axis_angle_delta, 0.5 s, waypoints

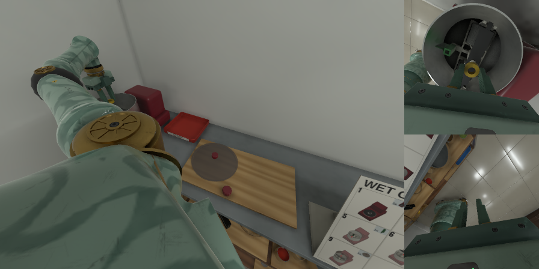R 498 -361 145, 0 0 -100, 10 -100 0, 22. L -25 813 259, 0 0 -100, 67 74 0, 32. Base. Head 64 43. Camera 111 75 597, 32 66 -68, 90 -44 0

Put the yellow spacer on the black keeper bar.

right position: 0.0 0.0 0.0
left position: -0.1 0.2 -0.5; rotation: 0.79 0.61 0.09 0.3; gripper: 0.0
base: 0.0 0.0 0.0
